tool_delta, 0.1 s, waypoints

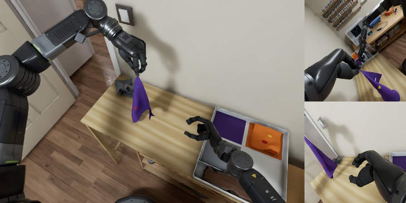R 119 632 316, -84 42 34, 32 -13 94, 33, tips 15 23 124, 24 71 125, 6 71 125, -10 40 66, -22 40 59. L -71 414 432, 21 97 -14, -80 26 54, 0, tips 12 -40 125, 24 -48 125, 6 -48 125, -10 -43 56, -22 -42 51. Base. Camera 1613, -4 81 58, 100 5 0

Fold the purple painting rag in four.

R500500500500500499501t500500500r500500500l500500500 L500500500500500500500t503486495i497506498m500504498r500500500l501501501 B500500500
